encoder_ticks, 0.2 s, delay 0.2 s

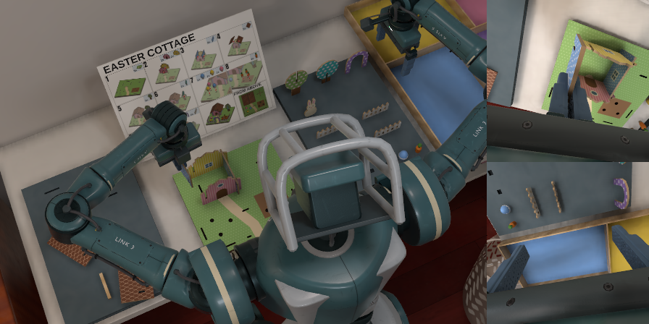R joints 109 70 -96 91 -83 101 -68, 450 -420 246, 0 0 -100, 100 0 0, 110. L joints 103 44 -101 110 -82 85 71, 428 166 174, 0 0 -100, 10 -99 0, 3. Torso joints 379. Base. Camera -360 291 1614, 45 -16 -88, -41 -91 -4
3285,2839,954,3087,1103,3201,1275,110,3218,2544,903,3297,1113,3020,2856,3,379,0,0,2048

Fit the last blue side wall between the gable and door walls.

3285,2840,954,3087,1104,3201,1275,110,3177,2488,896,3302,1078,2985,2855,0,380,0,0,2048
